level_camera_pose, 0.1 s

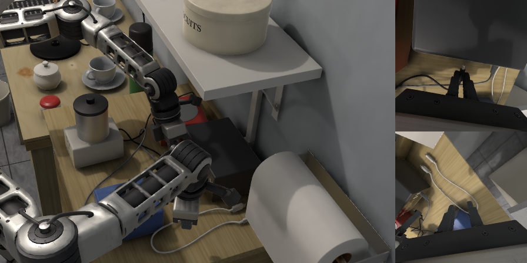R 31 850 741, 3 97 24, -10 24 -96, 30. L 6 909 967, 23 95 -22, 36 -30 -88, 10. Camera 954, 4 64 77, 100 -6 0
R508713435503597524490524404030 L501727492523595478536470412010

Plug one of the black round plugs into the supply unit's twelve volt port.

L502728493518595476536470412000
